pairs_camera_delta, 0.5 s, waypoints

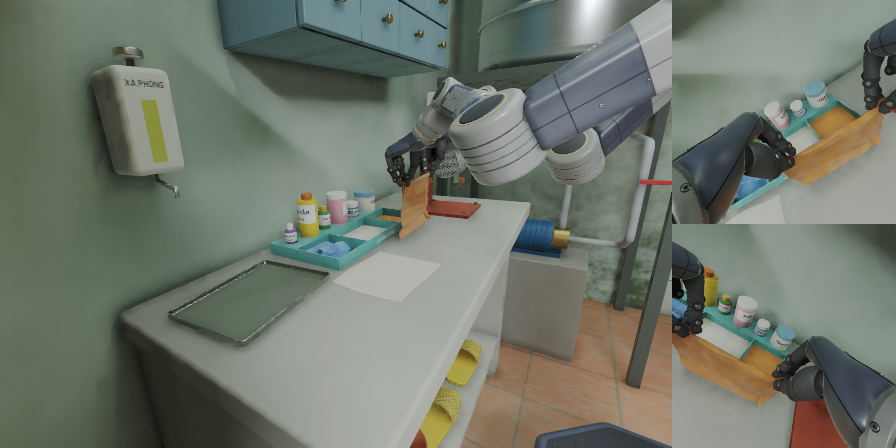R 277 -156 967, -16 96 22, -81 -25 53, 0, tips 16 39 125, 25 50 126, 7 51 126, -10 43 56, -22 42 51. L 175 -114 844, 6 87 49, 77 27 -58, 0, tips 16 -38 125, 25 -49 125, 6 -49 126, -10 -43 56, -22 -42 51. Base. Camera 312, -5 -96 -29

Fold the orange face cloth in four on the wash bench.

R: position x=+38 y=+42 z=-14 rotation rx=-1.6 ry=+0.7 rz=-2.1 thumb thumb_x=+0 thumb_y=+13 thumb_z=-4 index index_x=-2 index_y=-6 index_z=-2 middle middle_x=-1 middle_y=-6 middle_z=-2 ring ring_x=+0 ring_y=-1 ring_z=+0 little little_x=+0 little_y=+0 little_z=+0 | L: position x=+38 y=+46 z=-16 rotation rx=-1.5 ry=+0.9 rz=-2.5 thumb thumb_x=+0 thumb_y=-11 thumb_z=-3 index index_x=-2 index_y=+6 index_z=-2 middle middle_x=+0 middle_y=+5 middle_z=-3 ring ring_x=+0 ring_y=+0 ring_z=+0 little little_x=+1 little_y=+1 little_z=+1 | base forward=+0 left=+0 turn_left=+0.0
